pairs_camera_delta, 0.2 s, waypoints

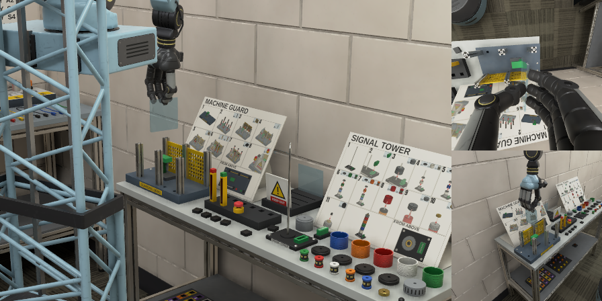R -211 -180 2416, -9 92 38, -55 -37 75, 0, tips 0 -13 175, 30 9 178, 0 9 178, -30 8 178. Camera 802, 0 -96 -28

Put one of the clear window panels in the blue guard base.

position x=-42 y=+6 z=+37 rotation rx=+0.1 ry=-6.1 rz=-1.9 thumb thumb_x=+0 thumb_y=+23 thumb_z=-13 index index_x=+0 index_y=-12 index_z=-5 middle middle_x=+0 middle_y=-12 middle_z=-5 ring ring_x=+0 ring_y=-13 ring_z=-6
